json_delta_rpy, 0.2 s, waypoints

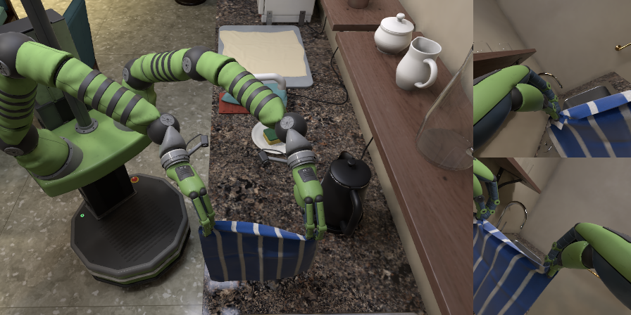R 778 -68 299, 53 -21 -82, 76 -31 57, 0, tips 9 39 145, 23 40 144, 9 51 148. L 956 89 292, 49 -31 -82, -69 43 -58, 0, tips 13 -36 146, 22 -45 142, 6 -48 143. Camera 1096 -303 991, -45 47 -76, 72 70 1

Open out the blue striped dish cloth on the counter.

{"right": {"position": {"x": -5.4, "y": 3.3, "z": -2.0}, "rotation": {"roll": -0.2, "pitch": 0.1, "yaw": 0.0}, "thumb": {"thumb_x": 8.1, "thumb_y": 31.5, "thumb_z": -7.3}, "index": {"index_x": -6.2, "index_y": -15.8, "index_z": -9.5}, "middle": {"middle_x": -3.9, "middle_y": -18.4, "middle_z": -10.8}}, "left": {"position": {"x": -2.9, "y": 6.2, "z": -3.3}, "rotation": {"roll": 1.0, "pitch": 0.5, "yaw": -0.5}, "thumb": {"thumb_x": 4.4, "thumb_y": -30.6, "thumb_z": -5.4}, "index": {"index_x": -3.1, "index_y": 13.4, "index_z": -6.9}, "middle": {"middle_x": -0.4, "middle_y": 8.4, "middle_z": -3.9}}}
